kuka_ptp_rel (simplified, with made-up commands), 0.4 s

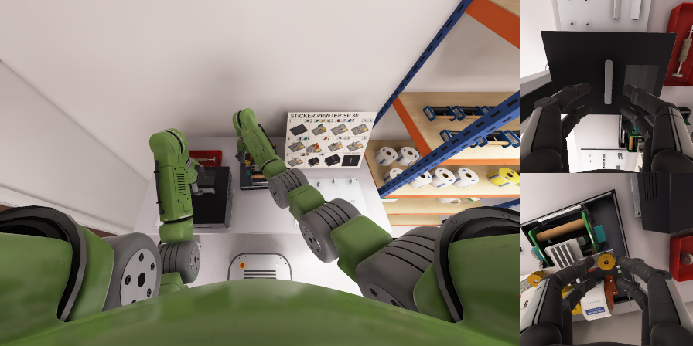R joints -27 40 8 48 140 118 89, 589 56 115, 0 0 -100, 21 98 0, 32, tips 18 -24 147, 18 24 147, -18 24 147, -18 -24 147. L joints 10 -38 82 71 116 152 -73, 409 253 197, 0 0 -100, 100 0 0, 46, tips 18 31 147, 18 -31 147, -18 -31 146, -18 31 147. Torso joints 847. Base. Head 0 60. Camera 101 2 827, 50 0 -87, 0 -100 0

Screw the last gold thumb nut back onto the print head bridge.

R: PTP_REL {A1 -0.38, A2 0.91, A3 0.35, A4 -2.31, A5 0.71, A6 -1.22, A7 -15.66}
L: GRIP(46.3)
